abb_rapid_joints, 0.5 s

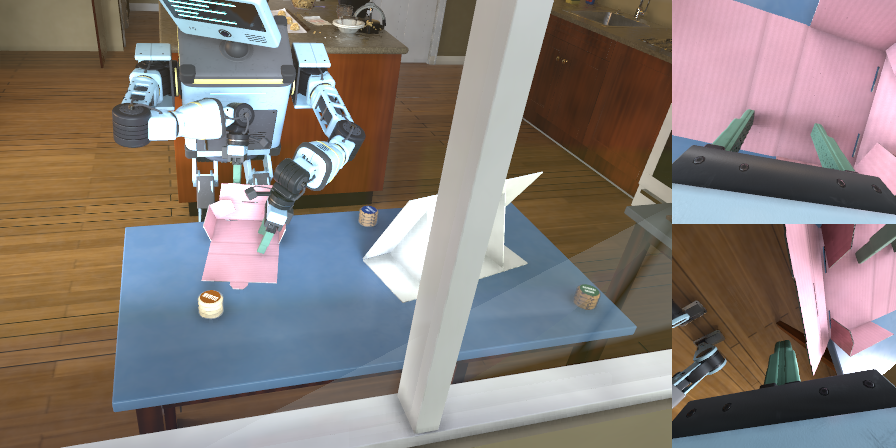R joints 120 14 -95 129 68 -100 36, 374 -27 55, 35 -8 -94, 91 -20 35, 0. L joints 106 12 -73 62 86 -82 -53, 617 17 16, -5 -34 -94, -99 16 0, 80. Torso joints 330. Base. Camera 1890 -167 882, -81 25 -53, 24 97 8
T_ROB_R: MoveAbsJ [119.7,13.6,-94.6,128.7,68.3,-100.0,36.5], vmax, fine, tool0;
T_ROB_R: g_MoveTo 0.0;
T_ROB_L: MoveAbsJ [106.1,11.9,-72.7,61.8,85.5,-82.0,-53.0], vmax, fine, tool0;
T_ROB_L: g_MoveTo 79.9;
Set_torso [330.1];
Set_base [0.0,0.0,0.0];

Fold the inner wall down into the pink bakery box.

T_ROB_R: MoveAbsJ [122.0,10.9,-96.9,125.7,66.5,-99.1,36.7], vmax, fine, tool0;
T_ROB_R: g_MoveTo 0.1;
T_ROB_L: MoveAbsJ [105.4,11.7,-72.9,61.6,85.2,-81.3,-53.0], vmax, fine, tool0;
T_ROB_L: g_MoveTo 80.0;
Set_base [0.1,0.0,0.0];
